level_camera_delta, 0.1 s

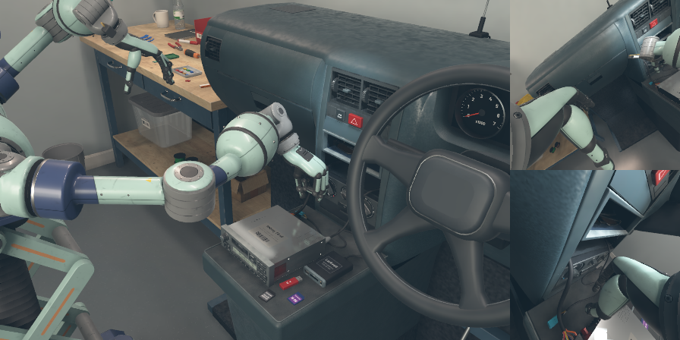R 125 618 979, 0 100 0, 88 0 -48, 14, tips 15 26 125, 15 67 126, 6 43 74, -10 40 66. L -275 372 1124, 0 100 0, -80 0 -60, 96, tips 15 12 123, 21 -106 124, 4 -106 125, -13 -107 122. Camera 713, -1 49 87, 100 2 0

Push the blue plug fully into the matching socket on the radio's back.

R500501500500499500500t500500500i500500500m500501500r500499500 L500500500
